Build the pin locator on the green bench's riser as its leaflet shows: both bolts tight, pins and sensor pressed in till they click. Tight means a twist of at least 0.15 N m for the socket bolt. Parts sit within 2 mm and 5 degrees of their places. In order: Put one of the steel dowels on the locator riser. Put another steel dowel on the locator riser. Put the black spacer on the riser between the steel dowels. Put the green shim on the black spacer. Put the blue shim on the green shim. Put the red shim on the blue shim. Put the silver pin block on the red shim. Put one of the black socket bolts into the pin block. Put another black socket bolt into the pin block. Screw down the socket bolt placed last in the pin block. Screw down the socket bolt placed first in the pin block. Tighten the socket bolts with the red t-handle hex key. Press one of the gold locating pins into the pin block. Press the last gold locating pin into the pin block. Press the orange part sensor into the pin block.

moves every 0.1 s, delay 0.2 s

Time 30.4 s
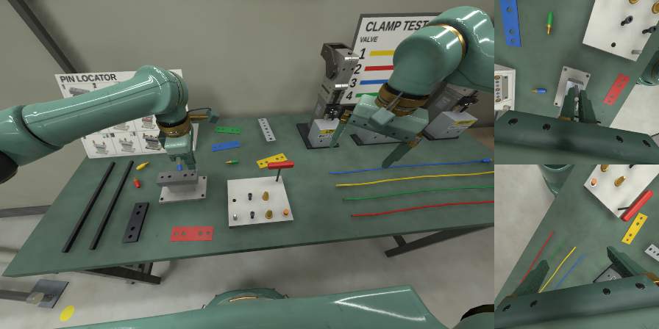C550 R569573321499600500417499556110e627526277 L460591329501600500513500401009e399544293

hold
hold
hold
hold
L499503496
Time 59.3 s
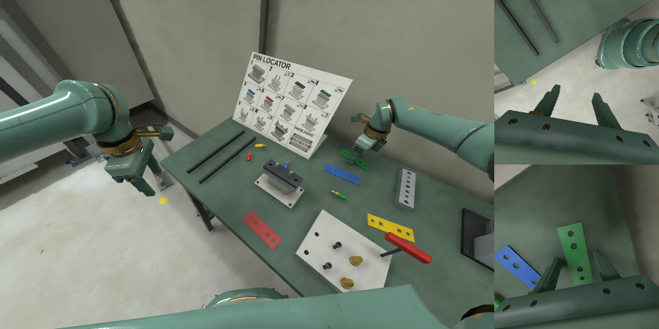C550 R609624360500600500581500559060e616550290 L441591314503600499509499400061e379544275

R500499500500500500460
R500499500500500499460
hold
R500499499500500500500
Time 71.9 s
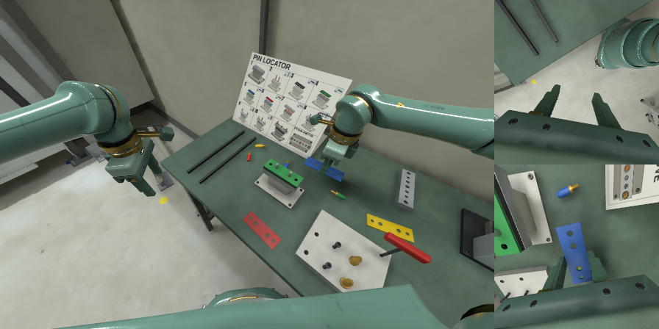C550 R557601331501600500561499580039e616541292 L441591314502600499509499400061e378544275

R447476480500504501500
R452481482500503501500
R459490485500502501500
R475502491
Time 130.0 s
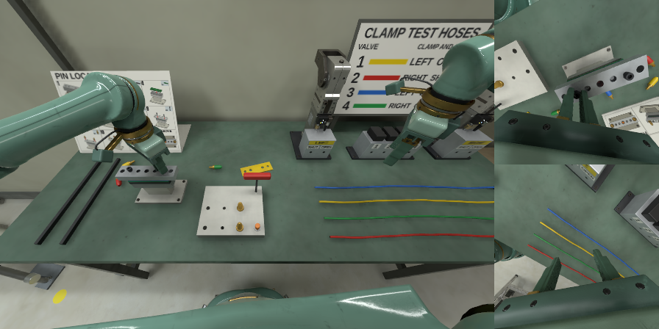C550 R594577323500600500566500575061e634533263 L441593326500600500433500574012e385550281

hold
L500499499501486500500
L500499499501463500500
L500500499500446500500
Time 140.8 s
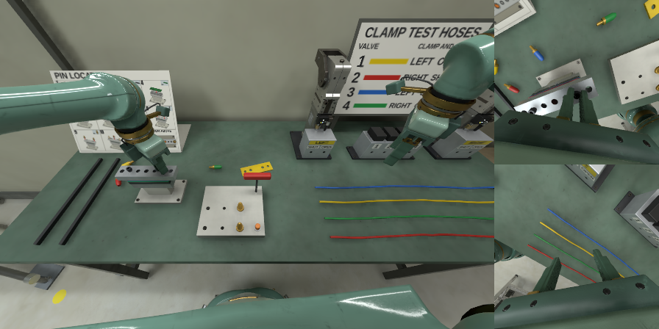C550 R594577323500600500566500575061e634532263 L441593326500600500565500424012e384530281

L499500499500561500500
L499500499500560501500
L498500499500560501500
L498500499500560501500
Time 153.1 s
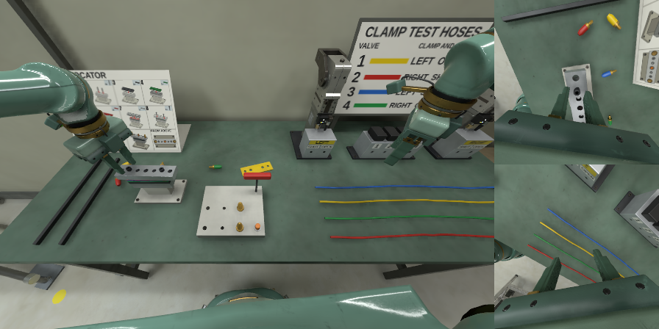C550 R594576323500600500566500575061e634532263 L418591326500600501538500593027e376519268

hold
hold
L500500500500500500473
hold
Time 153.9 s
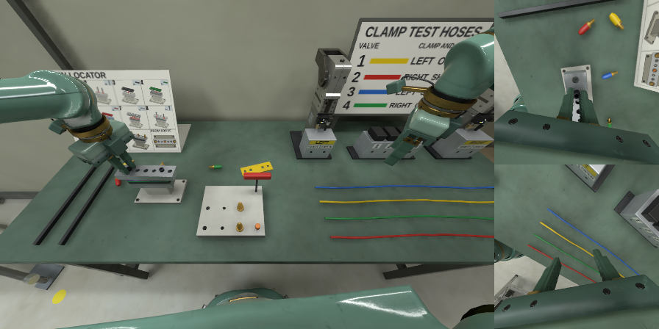C550 R594576323500600500566500575061e634532263 L418592326500600501537500593012e376520269

L499500499500548500500
L499500499500558500500
L499500499499560500500
L499500499499561501500
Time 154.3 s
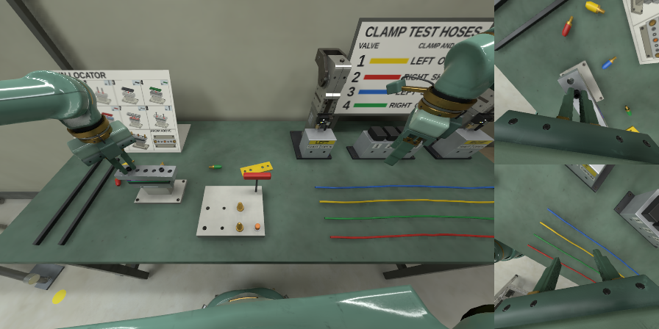C550 R594576323500600500566500575061e634532263 L418592326500600501582499557012e375523268

L499500499500560501500e499507500
L499500499500560500500
L499500499500560500500
L499500499500560500500
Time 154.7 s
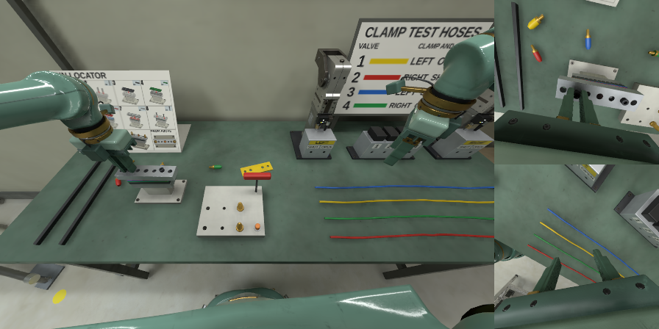C550 R594577323500600500566500575061e634533263 L418593326500600501598500482012e374527268

L499500499500560501500
L499500499500560501500
L499500499500560501500
L499500499500560500500
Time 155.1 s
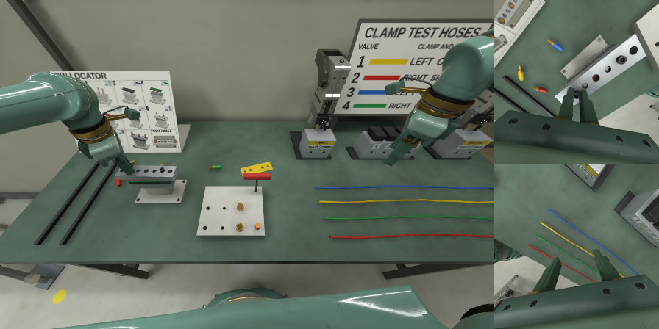C550 R594577323500600500566500575061e634532263 L418593326500600501548500412012e374531268

L499500499499561500500
L499500499500560501500e499505499
L499500499500559501500
L499500499500560500500
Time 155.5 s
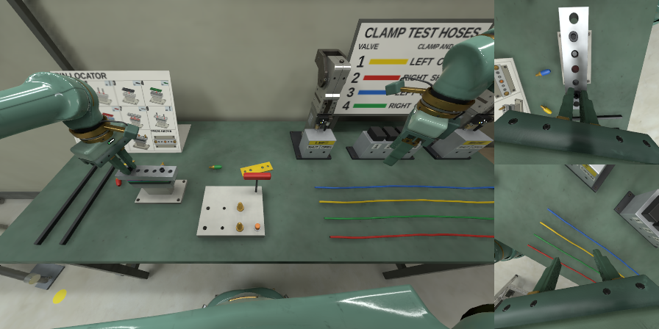C550 R594577323500600500566500575061e634532263 L418593326500600501451500413012e373535268

L499500499499561500500
L499500499500560500500
L499500499500560500500
L499500499500560501500
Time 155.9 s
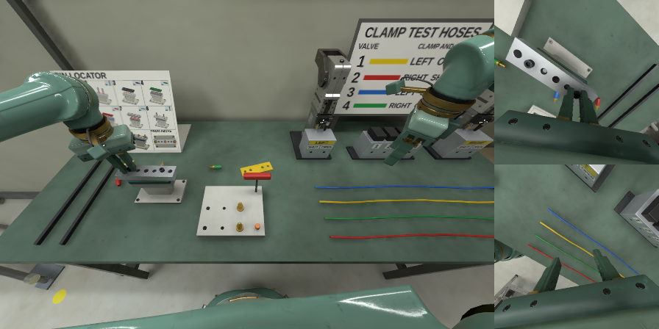C550 R594577323500600500566500575061e634532263 L418593326500600500401500484012e373539268

L499500499500560501500
L499500499499560500500
L499500499499556500515
L499500499500535500510
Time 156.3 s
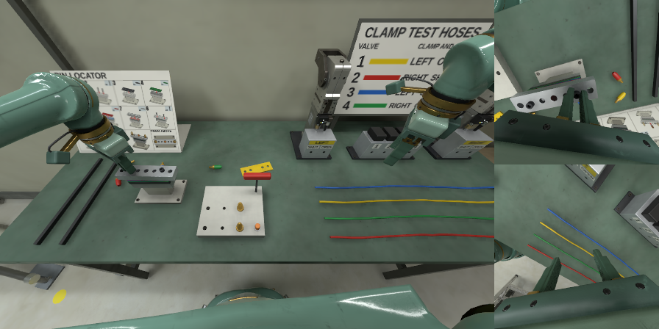C550 R594577323500600500566500575061e634532263 L418593326500600500426500567012e374543268

L500499499500513500500
L500499500
L500499500500495500500
L500500500500475500500
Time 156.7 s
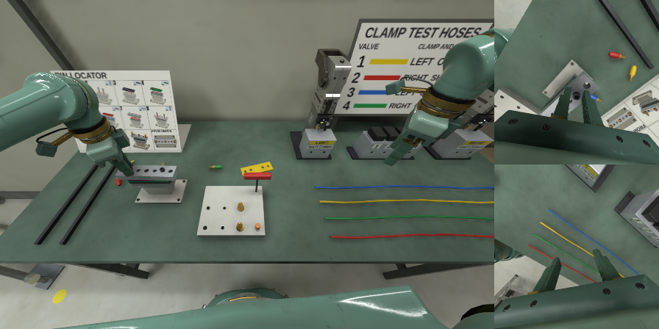C550 R594577323500600500566500575061e634532263 L418593326500600500451500587022e374545268

L500500499501453500500e499489500
L500499499501442500500
L500499499500440500500
L500500500500440500500
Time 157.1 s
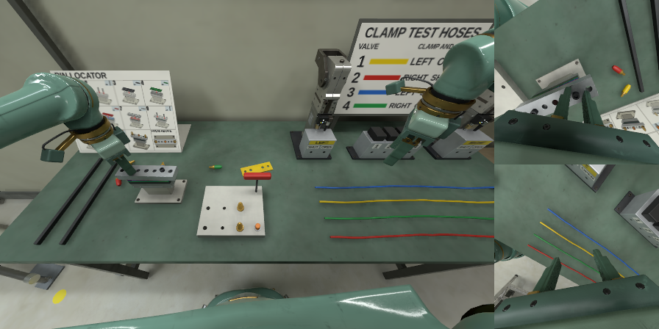C550 R594577323500600500566500575061e634532263 L418593326500600501417499555022e374543268

L500500500500440500500
L500499499500440500500
L500499499501439500500
L500499500501440500500
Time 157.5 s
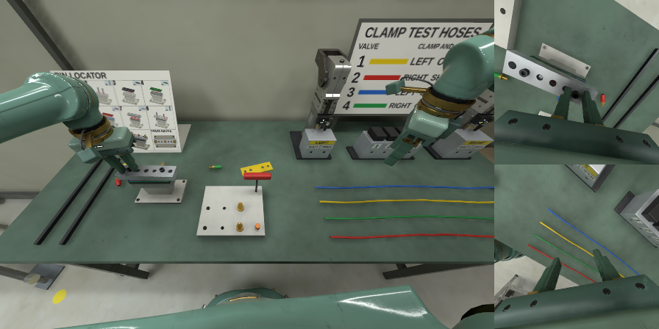C550 R594577323500600500566500575061e634532263 L418593326500600500405500470022e374539268

L500499500500440500500
L501500500500440500500e500488500
L501500499500440500500
L500499499500440500500
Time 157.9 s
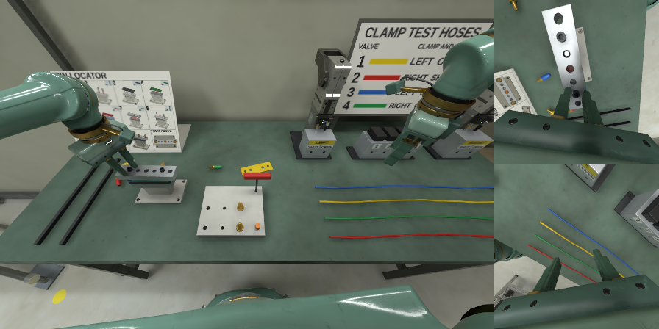C550 R594577323500600500566500575061e634532263 L418593326500600500475500403022e374534268

L500499499500440500500
L500500500500440500500
L500499500500440500500
L500499500501440500500
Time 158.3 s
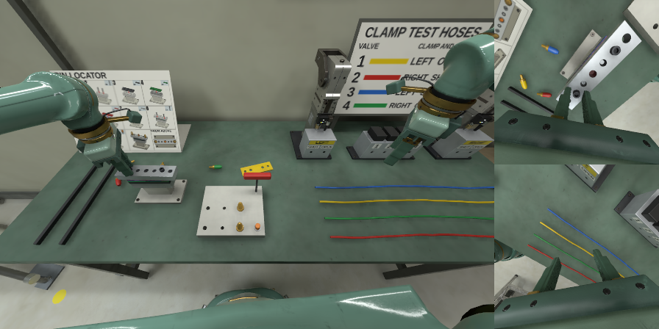C550 R594576323500600500566500575061e634532263 L418593326500600500551500414022e374531268

L500500499501440500500e501488499
L500500499500440500500
L500499500500440500500
L500499500500440500500
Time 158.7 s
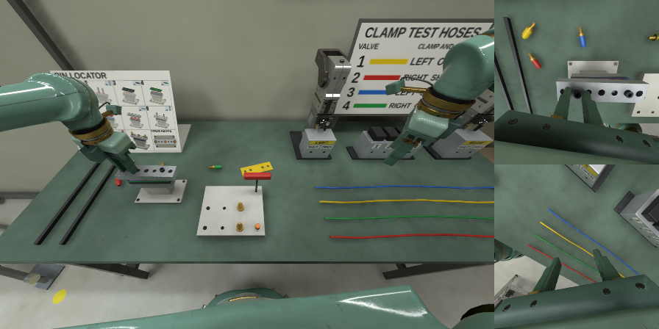C550 R594577323500600500566500575061e634533263 L418593326500600501599501486022e374528268

L500499500501440500500
L500500499501440500500
L500500499500444500500
L501499500500465499500
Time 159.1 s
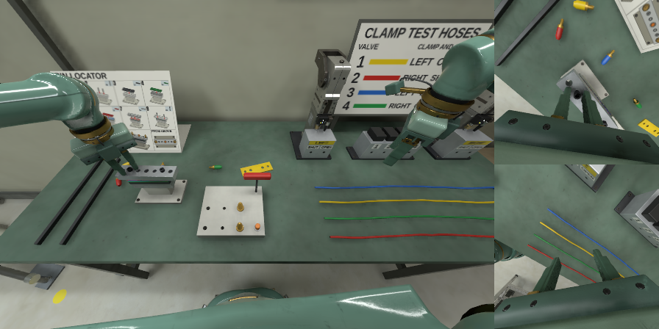C550 R594577323500600500566500575061e634533263 L418593326499600500572500569022e375523269

L500499500500488500500
L500499499500498500500
hold
L500500499501501500478
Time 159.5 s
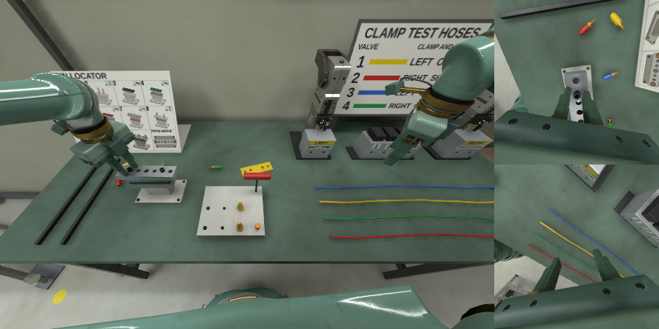C550 R594577323500600500566500575061e634533263 L418593326500600500537500593022e376521269

hold
L500500500500500500500
hold
L499499499500504500500
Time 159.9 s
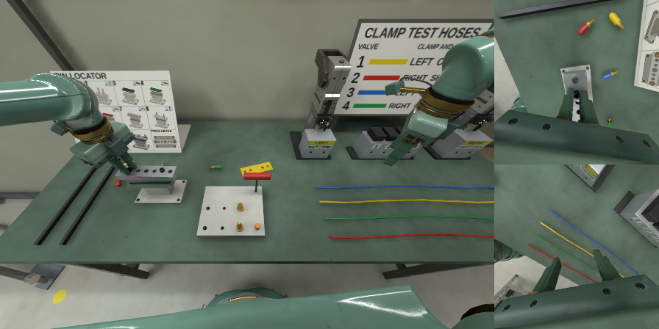C550 R594577323500600500566500575061e634532263 L418593326500600501537499593012e376521269

L499499499500525500500
L499500499499547500500e499505500
L499500499499558500500
L499500499500560501500
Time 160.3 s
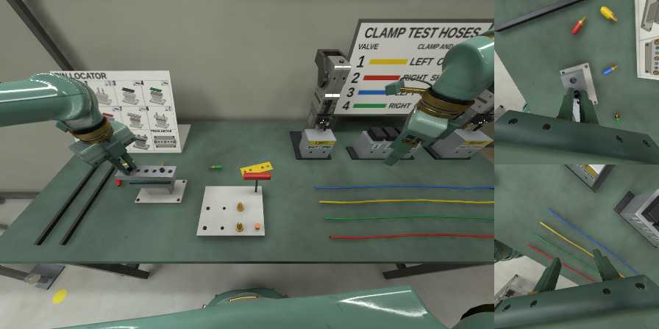C550 R594577323500600500566500575061e634532263 L418593326500600501559499581012e375522269

L499500499500561501500
L499500499500561500500
L499500499499560500500
L499500499500560501500
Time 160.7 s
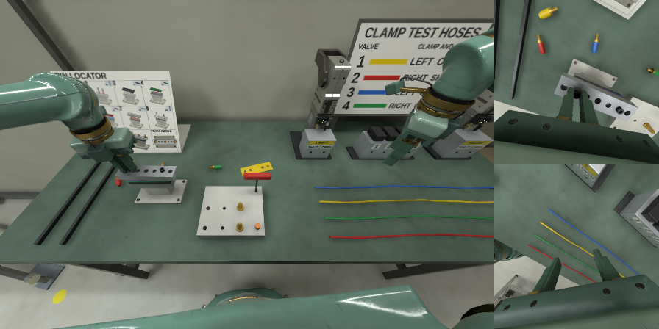C550 R594577323500600500566500575061e634532263 L418593326500600501600500504012e375526269

L499500499500560501500
L499500499500560500500
L499500499499560500500
L499500499500560500500e499505499
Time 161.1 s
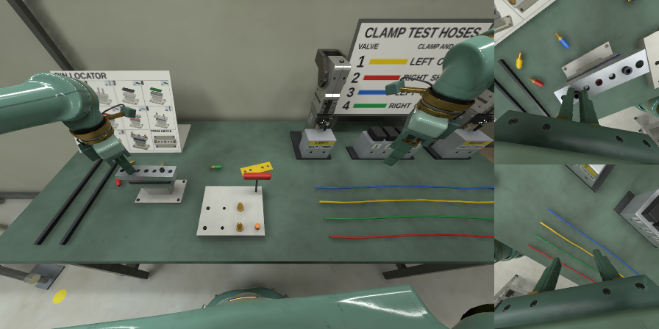C550 R594577323500600500566500575061e634532263 L418593326500600501557500418012e374531268

L499500499500560501500
L499500499500560501500
L499500499500560500500
L499500499500560500500
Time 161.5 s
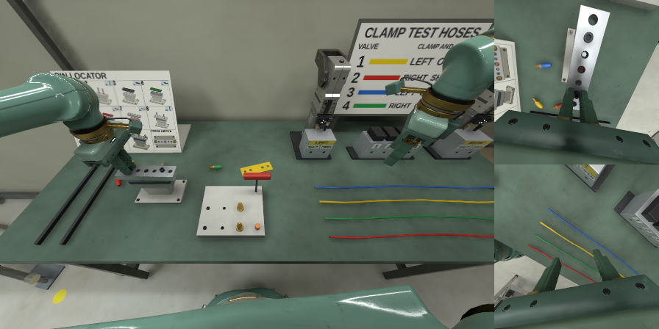C550 R594577323500600500566500575061e634532263 L418593326500600500471500404012e374534268

L499500499500560500500
L499500499500560501500
L499499499500560501500
L499500499499560500500
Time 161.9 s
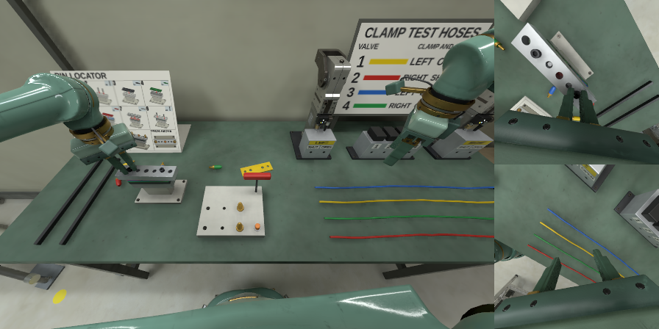C550 R594577323500600500566500575061e634532263 L418593326500600501407500463012e373538268

L499500499499560500500
L499500499500560500500
L499499499500560500500
L499499499500556500514e500505500
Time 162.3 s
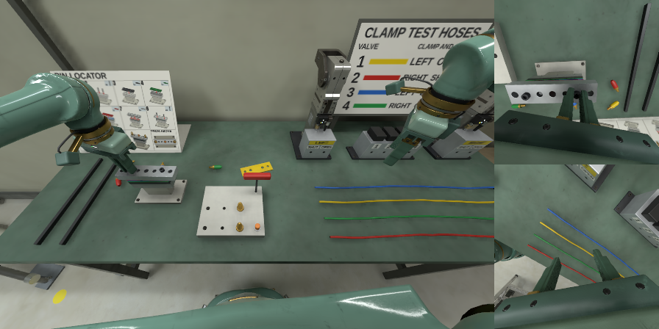C550 R594577323500600500566500575061e634532263 L418593326500600500413500549012e374543268

L499499499500535500510
hold
L500500499500502500500
L500500500500496500500
